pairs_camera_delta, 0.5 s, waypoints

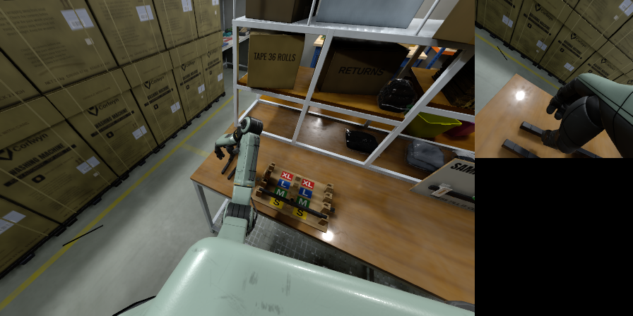R -59 -2 837, -1 68 74, -85 -39 36, 31, tips 19 31 149, 31 81 150, 9 81 150, -13 49 79. Base. Head -75 48. Camera 725, 0 -67 -74

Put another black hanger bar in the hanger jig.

position x=+82 y=-22 z=+61 rotation rx=+0.4 ry=-0.3 rz=-0.9 thumb thumb_x=+0 thumb_y=+0 thumb_z=+0 index index_x=+0 index_y=-1 index_z=+0 middle middle_x=+0 middle_y=+0 middle_z=+0 ring ring_x=+0 ring_y=+0 ring_z=+0 | base forward=+0 left=+0 turn_left=+0.0
